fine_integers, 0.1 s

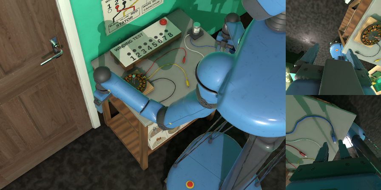R 322 -372 67, -6 22 -97, -97 -25 0, 34. L 528 296 203, 0 0 -100, 0 -100 0, 94. Base. Camera -153 822 1675, 34 -39 -86, -76 -65 -1
32194,-37192,6679,-23669,18306,2732,3437,52837,29601,20291,31415,1,-2,9400,0,0,0

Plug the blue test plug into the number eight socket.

31930,-37318,6052,-24008,17908,2773,3737,52824,29607,20297,31416,1,-3,9400,-19,-15,0
